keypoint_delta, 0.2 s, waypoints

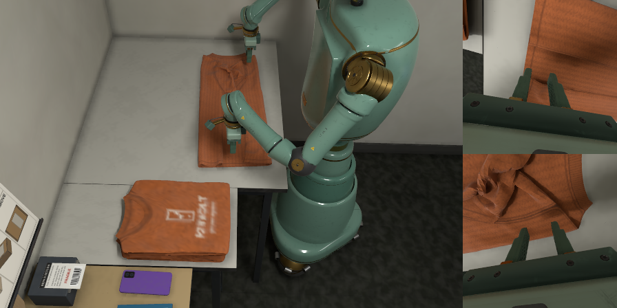R 100 1191 1613, 0 100 1, -5 -1 100, 40. L 27 1176 1056, 0 100 0, -6 0 100, 30. Base. Camera 1255, 1 76 65, 100 -2 0

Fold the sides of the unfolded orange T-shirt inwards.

R491483488501500499501500499 B500500500
